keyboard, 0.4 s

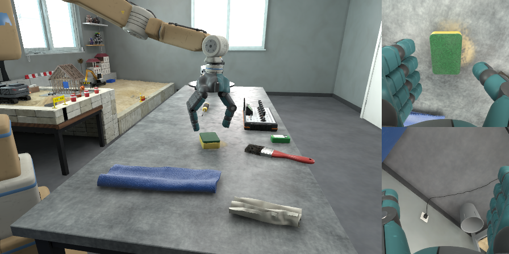R -511 191 59, 0 100 0, 82 0 57, 156, tips 0 -96 181, 43 93 184, 14 93 184, -14 93 184, -43 93 184. L 71 275 878, -5 100 0, 99 5 10, 92, tips 0 60 180, 43 -57 184, 14 -57 184, -14 -57 184, -43 -57 184. Camera 368, 0 32 95, 100 0 0

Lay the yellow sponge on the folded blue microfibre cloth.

R> a1 L> a1 f48 w2
